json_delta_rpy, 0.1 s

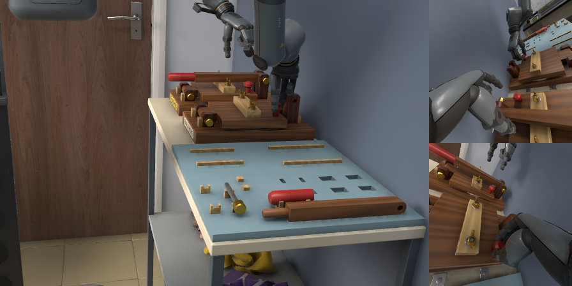R 605 -82 899, -1 3 -100, 65 76 1, 18, tips 17 29 123, 25 62 125, 6 63 124, -14 43 56. L 650 235 980, 8 -19 -98, -38 90 -21, 56, tips 17 3 124, 28 -95 125, 6 -44 75, -13 -41 66. Base. Camera -91 -1167 1246, 41 85 -34, 91 -41 6

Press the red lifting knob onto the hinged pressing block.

{"right": {"position": {"x": 0.2, "y": -0.4, "z": -2.2}, "grip": 0.03}}
